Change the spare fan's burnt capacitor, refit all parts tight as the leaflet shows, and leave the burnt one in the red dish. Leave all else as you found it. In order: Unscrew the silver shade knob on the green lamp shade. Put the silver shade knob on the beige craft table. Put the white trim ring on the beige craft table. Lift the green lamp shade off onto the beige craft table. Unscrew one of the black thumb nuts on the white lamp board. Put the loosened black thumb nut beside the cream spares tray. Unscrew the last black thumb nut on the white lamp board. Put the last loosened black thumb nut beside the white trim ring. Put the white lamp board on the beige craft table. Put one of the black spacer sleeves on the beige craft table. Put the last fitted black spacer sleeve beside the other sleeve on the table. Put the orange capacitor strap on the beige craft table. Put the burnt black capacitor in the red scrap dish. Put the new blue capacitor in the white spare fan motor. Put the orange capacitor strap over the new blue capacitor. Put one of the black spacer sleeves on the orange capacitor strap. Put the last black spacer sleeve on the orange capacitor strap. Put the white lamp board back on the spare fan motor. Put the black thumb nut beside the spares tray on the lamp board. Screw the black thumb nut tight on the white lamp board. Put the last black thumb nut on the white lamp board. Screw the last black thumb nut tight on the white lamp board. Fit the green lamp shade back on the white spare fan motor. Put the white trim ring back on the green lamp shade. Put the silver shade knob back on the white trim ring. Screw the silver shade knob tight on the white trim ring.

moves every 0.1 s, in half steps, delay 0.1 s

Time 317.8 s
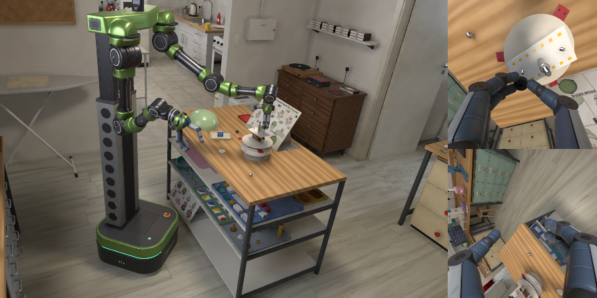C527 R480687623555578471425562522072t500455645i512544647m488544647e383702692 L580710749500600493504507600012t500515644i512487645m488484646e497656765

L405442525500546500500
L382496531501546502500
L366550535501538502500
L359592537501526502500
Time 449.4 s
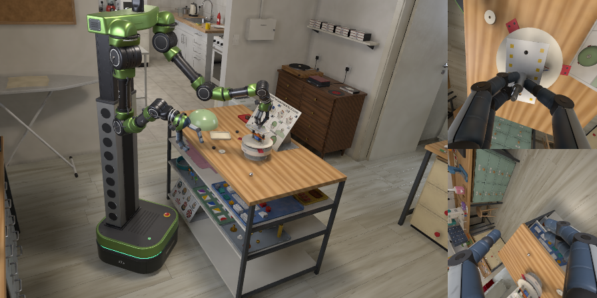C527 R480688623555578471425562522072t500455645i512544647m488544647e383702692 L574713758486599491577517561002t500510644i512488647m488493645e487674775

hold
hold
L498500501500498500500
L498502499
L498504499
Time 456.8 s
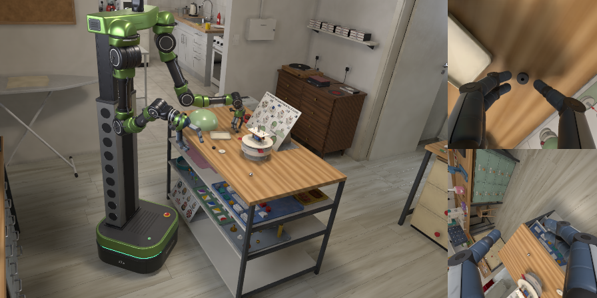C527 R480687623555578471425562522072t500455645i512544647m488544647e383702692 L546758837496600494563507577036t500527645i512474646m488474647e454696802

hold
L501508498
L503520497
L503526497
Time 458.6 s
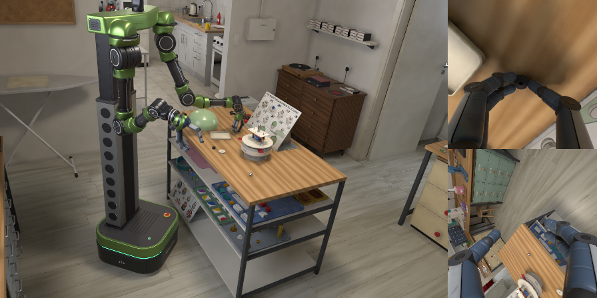C527 R480688623555578471425562522072t500455645i512544647m488544647e383702692 L547764836496600494563507577014t500515642i512483645m488485644e455696802

L498492499t500478489i500523490m500519492
L498484499t500485494i500521492m500511496
L501468489500498500500t500487495i500520492m500509497
L507446471501494502500
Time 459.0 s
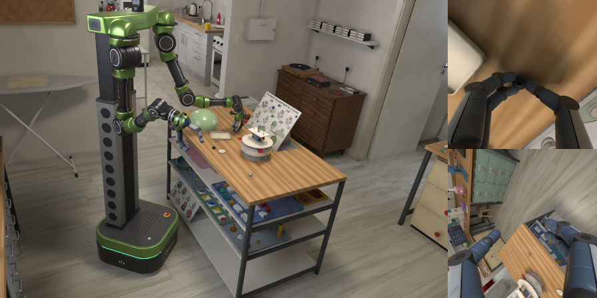C527 R480687623555578471425562522072t500455645i512544647m488544647e383702692 L547763836496600494563507577010t500513641i512482645m488488644e455696802

L517426440501488502500t500485494i500519493
L528410408500480500500
L534402384500476500500
L539400370500472500500t500481491i500521491m500512495
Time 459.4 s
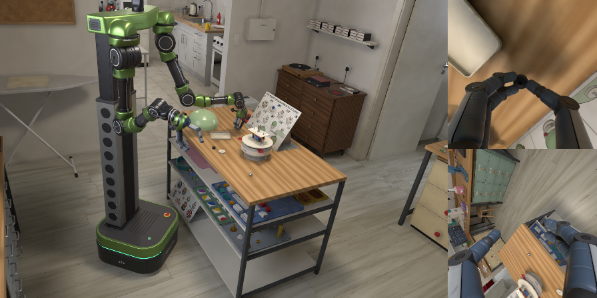C527 R480687623555578471425562522072t500455645i512544647m488544647e383702692 L549754829496600494559507581011t500514642i512483645m488488644e456696800

L539398366500472500500t500478488i500523489m500515493
L539398364500472500500t500476487i500526488m500517492
L539398364500472500500
L537400364500472500500i500526487
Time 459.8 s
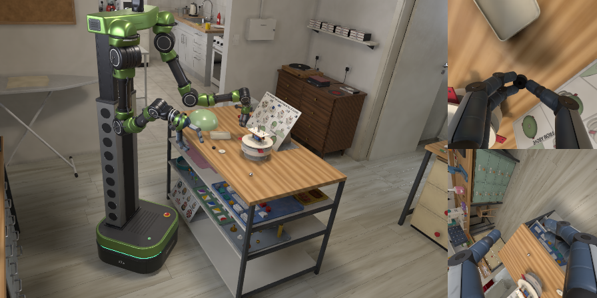C527 R480688623555578471425562522072t500455645i512544647m488544647e383702692 L555738808497600494546507588011t500513642i512483646m488488644e463693794

L539400364498472501500
L539402364499472502500t500479489i500525488m500515493
L539412364499472502500t500484493i500520491m500510496
L538428362501472502500t500486494i500519492m500509496
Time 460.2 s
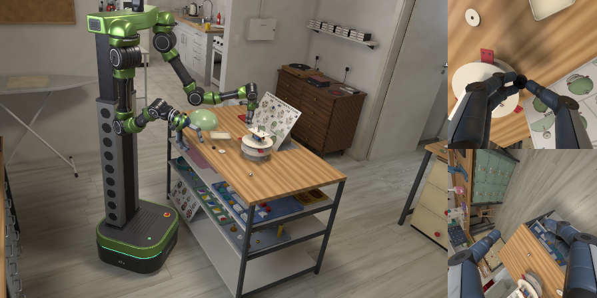C527 R480688623555578471425562522072t500455645i512544647m488544647e383702692 L562723787498600494532507595011t500513642i512483646m488488644e474686785

L530456387500476500500
L518484425
L506506466
L499514490
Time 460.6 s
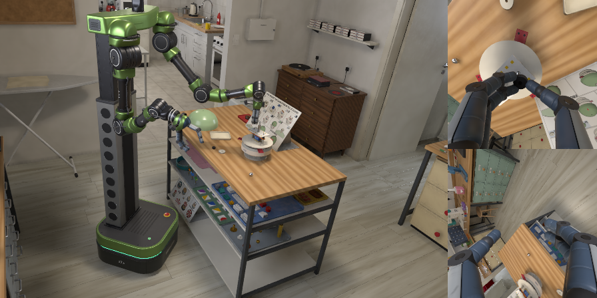C527 R480688622555578471425562522072t500455645i512544647m488544647e383702692 L567714768498600494519506598011t500514642i512483646m488488644e483678776

L498516501
L499514502
L500510500
hold
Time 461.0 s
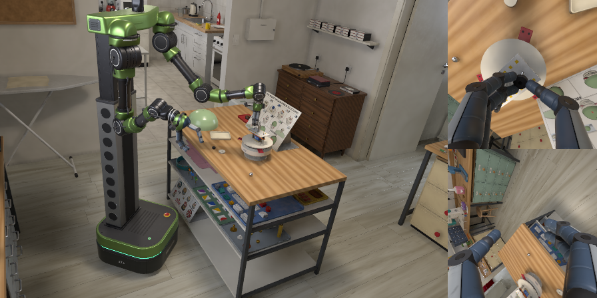C527 R480687623555578471425562522072t500455645i512544647m488544647e383702692 L567717767498600493518507598011t500514642i512483646m488488644e483677776

L498502501
hold
hold
hold
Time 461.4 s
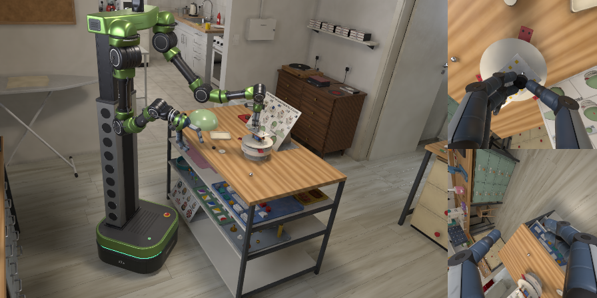C527 R480688623555578471425562522072t500455645i512544647m488544647e383702692 L568718766499600493518507598011t500514642i512483646m488488644e483677776

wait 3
L497500503
L495502505
L495504505
L495504503i500520491m500509497
L497504503
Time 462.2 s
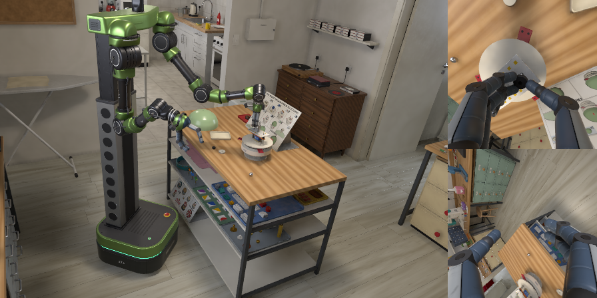C527 R480688623555578471425562522072t500455645i512544647m488544647e383702692 L567718767499600493518507598011t500514642i512483646m488488644e483678776

hold
hold
hold
hold
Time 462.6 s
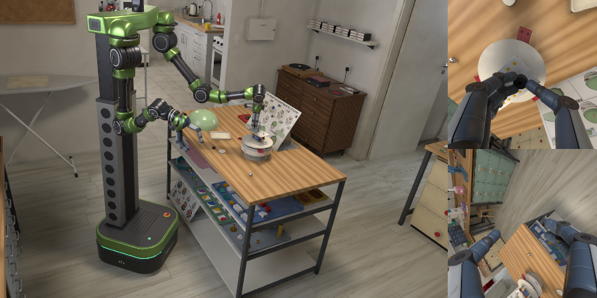C527 R480688623555578471425562522072t500455645i512544647m488544647e383702692 L567719767499600493518507598011t500514642i512483646m488487645e482678776

L498500499t500486495m500508497
hold
L498502499
hold
L498504501t500486494i500518492m500507497
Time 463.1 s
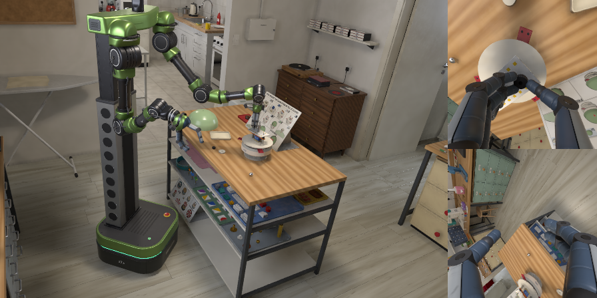C527 R480688623555578471425562522072t500455645i512544647m488544647e383702692 L567719767499600493518507598012t500515643i512483645m488488645e482678776

L498506501t500487494i500517492m500506497
L498508501m500506498
L498508501t500487495
hold
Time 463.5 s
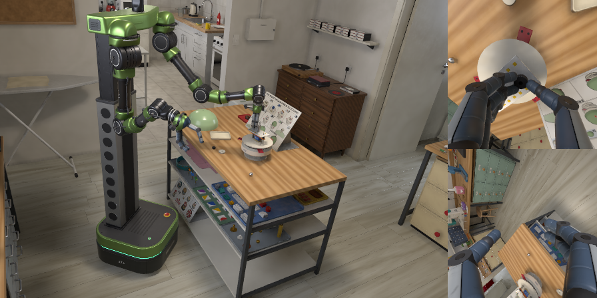C527 R480688623555578471425562522072t500455645i512544647m488544647e383702692 L567720767499600493518507598012t500515643i512484645m488488644e482678776

hold
hold
hold
L498502501499504498500
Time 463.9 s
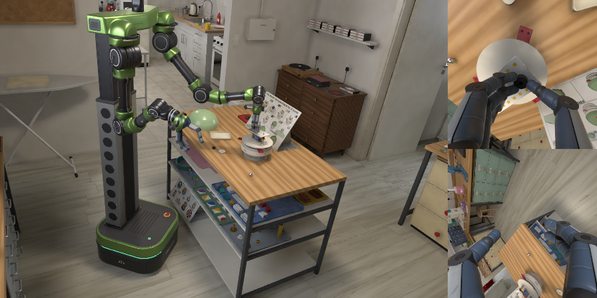C527 R480688623555578471425562522072t500455645i512544647m488544647e383702692 L567721767499600493518507598012t500515643i512484645m488488645e482678776

L498504501499514498500
L498504499500544500500
L498502499500578500500
L498500499500602500500t500486494
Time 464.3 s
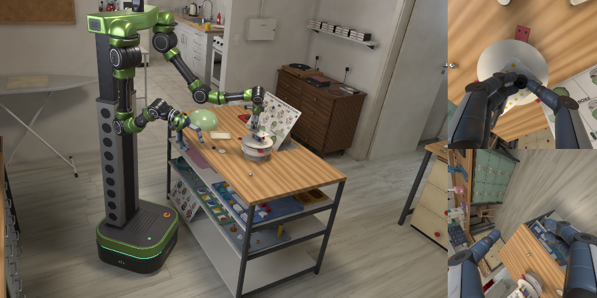C527 R480688623555578471425562522072t500455645i512544647m488544647e383702692 L567722767498600493530507595012t500515643i512484645m488488645e481679776

L498500499500616500500t500483492i500519492m500508497
L498500499500620500500t500481490i500521490m500510495
L497500497499622498500t500479490i500522490m500511495
L495500497499624498500t500479490
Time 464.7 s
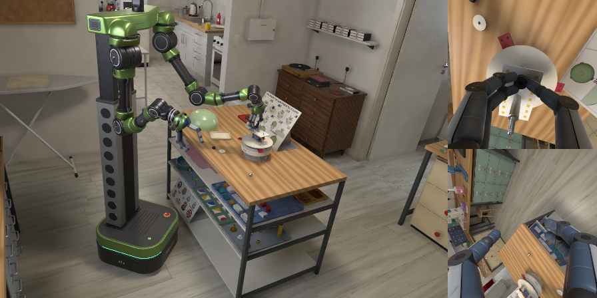C527 R480688623555578471425562522072t500455645i512544647m488544647e383702692 L568722766493600495579508561011t500515643i512484645m488488644e476684779

L495500497499618498500t500478489i500523489m500512495
L496500499499586498500
L496500501499550496500
hold
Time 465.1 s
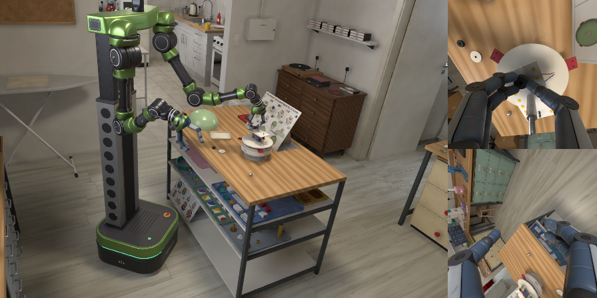C527 R480688623555578471425562522072t500455645i512544647m488544647e383702692 L567722765492600500599508508011t500514643i512484645m488489644e472687782

L497500503499508498500
hold
hold
L495496503500498500500t500483492i500518492m500509496
L495494505500488500500t500494498i500506498m500503499
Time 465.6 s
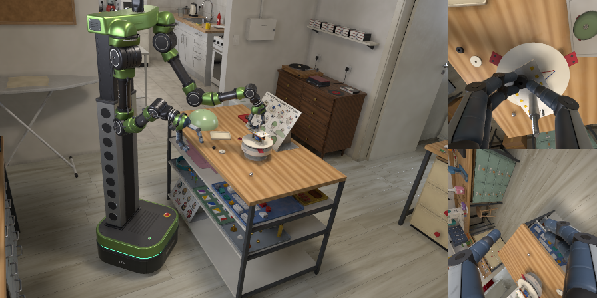C527 R480688622555578471425562522072t500455645i512544647m488544647e383702692 L567722765494600500600506502011t500514643i512484645m488489644e471688782

L493494506501450502500t500501500i500499500m500499500
L494494508501406502500t500502500i500498500m500498500
L494496508501372502500i500497500m500498500
L496496507500354500500i500498500
